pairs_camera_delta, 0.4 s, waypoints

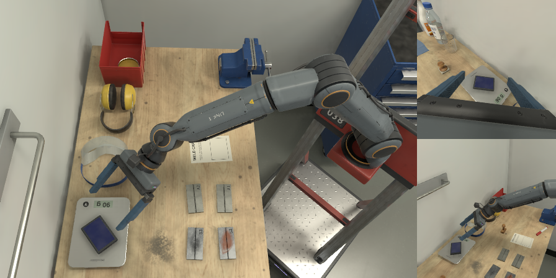R -282 191 1052, -64 72 26, -64 -69 35, 126. Camera 1193, 7 -50 -86

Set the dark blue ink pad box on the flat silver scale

done
